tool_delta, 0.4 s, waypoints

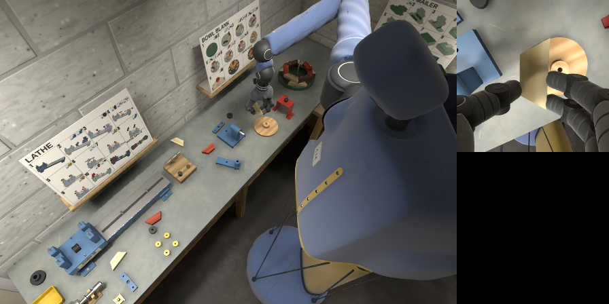R 152 1092 943, -1 100 6, 95 -1 30, 26, tips 0 -24 175, 15 24 177, -15 25 177. Base. Camera 2106, 0 84 54, 100 0 0

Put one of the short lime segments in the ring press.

R577625507497500530485t500526489i500478492m500477492 B500500500
